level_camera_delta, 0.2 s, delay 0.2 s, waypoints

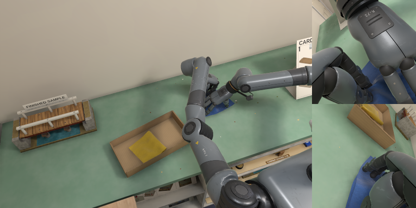R 236 1011 781, -5 99 11, -96 -2 -28, 96, tips 17 -13 122, 29 105 124, 6 105 125, -18 105 121. L 210 975 855, 1 100 -4, -96 0 -28, 0, tips 16 -35 125, 24 -50 125, 6 -52 126, -13 -48 121. Camera 1027, -5 77 63, 100 7 0

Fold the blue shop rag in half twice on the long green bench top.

R500501500500500500487t500511503i499491502m500493500r501489500 L500500500t503479493i499511496m500508496r500500500
